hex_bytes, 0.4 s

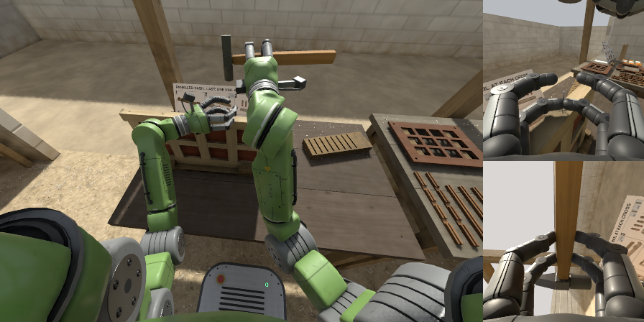R 37 186 459, -3 -1 100, 7 100 1, 19, tips 19 -15 146, 18 20 146, -18 16 145, -18 -15 146. L -31 337 466, 88 0 48, 48 -2 -88, 24, tips 18 24 140, 18 -16 135, -18 -6 129, -18 6 129. Base. Head 6 53. Camera 1398, 0 80 60, 100 0 0

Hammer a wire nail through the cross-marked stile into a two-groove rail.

800800800800800800F848008008007F380B7FE800800800800800800800800800800800800B828008308018007E1808800800800800811802800800800800800
